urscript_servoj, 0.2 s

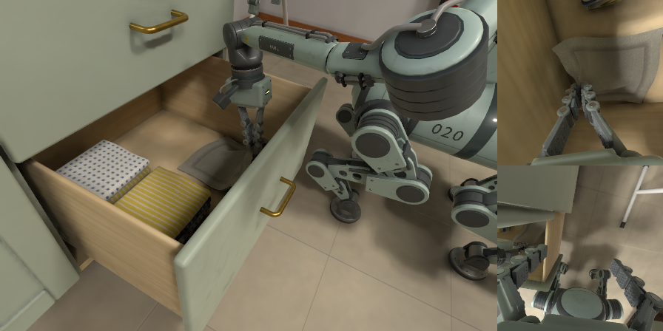R joints 74 7 -79 79 -107 95 -110, 551 73 345, 0 0 -100, 0 -100 0, 116. L joints 24 47 -47 90 56 -90 -61, 434 305 120, -22 1 -98, 98 -2 -22, 5. Torso joints 38. Camera 236 795 545, 28 -67 -68, -88 -47 10
servoj([1.2884, 0.1240, -1.3872, 1.3783, -1.8745, 1.6568, -1.9257]) # right
rq_move(0) # right
servoj([0.4276, 0.8158, -0.8146, 1.5767, 0.9855, -1.5658, -1.0593]) # left
rq_move(243) # left
set_torso([0.038])

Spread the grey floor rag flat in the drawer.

servoj([0.3924, 0.8691, -0.7992, 1.6609, 1.0151, -1.5862, -1.0284]) # left
rq_move(245) # left
